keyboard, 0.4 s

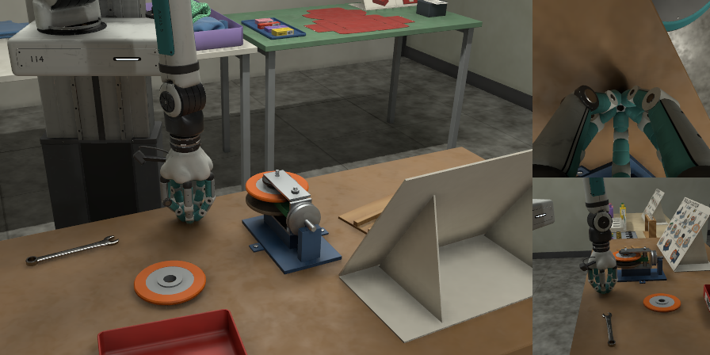R -154 646 1126, 0 100 0, 91 0 42, 10, tips 0 -12 146, 11 -3 146, 7 10 147, -8 11 147, -13 -4 147. Camera 664, 0 45 89, 100 -1 0

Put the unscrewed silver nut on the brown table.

> d1 f2 x10
